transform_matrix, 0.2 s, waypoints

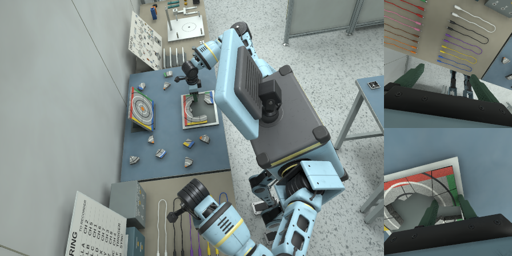R 320 -535 891, 0 0 -100, -13 -99 0, 48. L 418 271 1172, -1 0 -100, 0 -100 0, 110. Base. Camera 372 616 2158, 1 -59 -80, -97 19 -15
right matrix: 0.991 -0.132 0.002 0.320 -0.132 -0.991 0.000 -0.535 0.002 0.000 -1.000 0.891; gripper: 0.048
left matrix: 1.000 0.000 -0.007 0.418 0.000 -1.000 0.000 0.271 -0.007 0.000 -1.000 1.172; gripper: 0.110
base: 0.000 0.000 0.000

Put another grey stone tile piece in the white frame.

right matrix: 0.991 -0.130 0.002 0.320 -0.130 -0.991 0.000 -0.535 0.002 0.000 -1.000 0.891; gripper: 0.059
